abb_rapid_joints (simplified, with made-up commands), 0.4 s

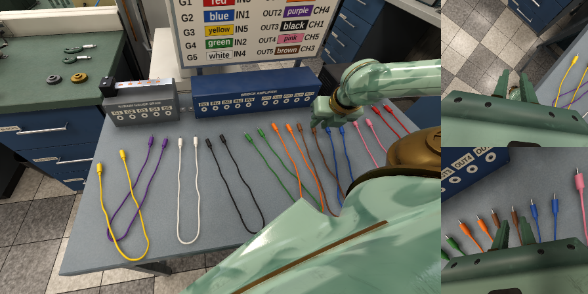R joints 67 112 -86 129 79 -65 88, 302 -527 44, 26 -22 -94, -64 -77 0, 23. L joints 76 69 -59 124 109 -111 88, 466 316 152, 33 0 -94, 1 -100 0, 23. Torso joints 306. Base. Head -35 53. Camera 139 -42 473, 49 -34 -80, -57 -82 0
T_ROB_R: MoveAbsJ [66.7,111.6,-85.7,129.5,79.0,-64.6,88.5], v10, fine, tool0;
T_ROB_R: g_MoveTo 22.9;
T_ROB_L: MoveAbsJ [75.5,68.7,-58.6,124.4,109.0,-110.8,87.6], v10, fine, tool0;
T_ROB_L: g_MoveTo 22.9;
Set_torso [305.9];
Set_base [0.0,0.0,0.0];
Set_head [-34.6,53.2];

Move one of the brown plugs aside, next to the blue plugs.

T_ROB_R: MoveAbsJ [68.2,108.6,-91.0,126.4,74.1,-61.5,89.2], v80, fine, tool0;
T_ROB_L: MoveAbsJ [75.8,68.8,-58.5,124.5,109.3,-111.1,87.8], v10, fine, tool0;
Set_torso [304.3];
Set_base [0.1,0.1,0.0];
